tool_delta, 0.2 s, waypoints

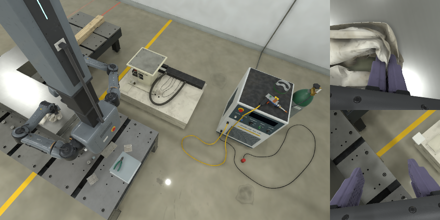R -767 1400 1306, -29 85 45, 84 0 54, 75. L -944 1493 874, -36 84 40, 75 0 67, 7. Base. Camera 1944, 5 85 52, 100 -6 0

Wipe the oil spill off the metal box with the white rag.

R500500500500499499501 L538472526503501494497 B500500500
